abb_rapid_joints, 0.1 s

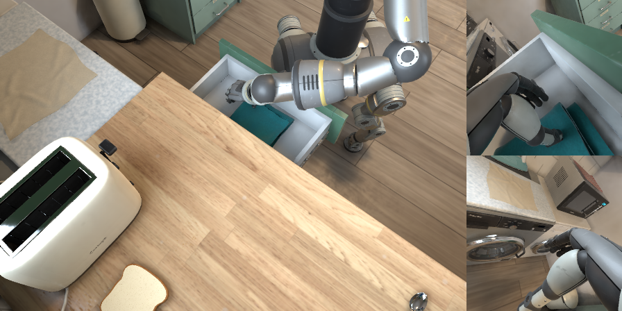R joints 108 23 -92 110 -119 87 -91, 550 23 1115, 1 0 -100, 100 0 1, 81, tips 13 -10 103, 18 89 104, 3 89 105, -11 90 102, -24 88 86. L joints -2 62 -14 97 92 -47 -47, 418 352 791, -11 -9 -99, -71 71 1, 46, tips 13 -10 105, 18 -69 105, 4 -69 105, -10 -69 102, -23 -71 92. Torso joints 265. Camera 481 965 1696, -1 -43 -90, -99 9 -4
T_ROB_R: MoveAbsJ [107.5,22.7,-91.7,110.1,-118.6,87.3,-91.5], vmax, fine, tool0;
T_ROB_R: g_MoveTo 80.6;
T_ROB_R: Set_thumb [12.5,-10.3,103.3];
T_ROB_R: Set_index [17.7,89.0,104.3];
T_ROB_R: Set_middle [3.3,89.5,105.3];
T_ROB_R: Set_ring [-10.5,89.9,102.2];
T_ROB_R: Set_little [-23.7,87.8,85.8];
T_ROB_L: MoveAbsJ [-1.8,62.5,-13.9,97.1,91.5,-47.3,-46.7], vmax, fine, tool0;
T_ROB_L: g_MoveTo 46.0;
T_ROB_L: Set_thumb [12.6,-10.2,104.7];
T_ROB_L: Set_index [17.7,-69.0,105.4];
T_ROB_L: Set_middle [3.6,-68.6,105.3];
T_ROB_L: Set_ring [-10.3,-69.2,102.2];
T_ROB_L: Set_little [-22.6,-70.6,92.0];
Set_torso [264.8];

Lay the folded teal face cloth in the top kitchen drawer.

T_ROB_L: MoveAbsJ [-2.0,62.8,-14.8,98.1,88.5,-46.3,-45.2], vmax, fine, tool0;
T_ROB_L: g_MoveTo 42.5;
T_ROB_L: Set_thumb [12.6,-11.2,104.7];
T_ROB_L: Set_index [17.7,-67.1,105.4];
T_ROB_L: Set_ring [-10.3,-68.2,102.2];
T_ROB_L: Set_little [-23.6,-70.6,92.0];
